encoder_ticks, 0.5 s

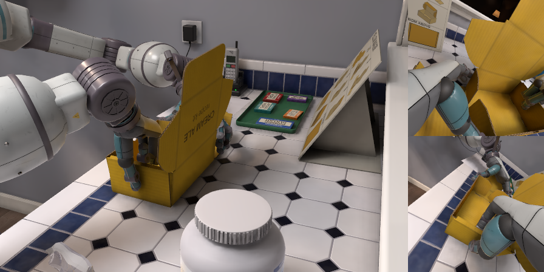R joints 101 32 -71 95 93 -70 -31, 712 35 48, 1 -3 -100, 1 100 -3, 0, tips 22 39 153, 26 64 151, 9 56 74. L joints 57 64 -32 110 90 -39 48, 712 240 53, -1 -83 -56, -100 -5 8, 119, tips 21 29 143, 30 -145 144, 6 -145 145. Torso joints 425. Base. Camera 1149 -580 474, -39 82 -41, 90 43 0
3198,2407,1241,3134,3108,1254,1694,0,22,39,153,26,64,151,9,56,74,2693,2782,1684,3300,3071,1603,2590,119,21,29,143,30,-145,144,6,-145,145,425,0,0,2048

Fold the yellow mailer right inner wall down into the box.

3195,2406,1244,3133,3106,1255,1693,0,23,59,148,26,58,149,9,56,79,2695,2780,1684,3298,3071,1601,2590,119,22,28,143,30,-144,145,6,-145,145,424,0,0,2048
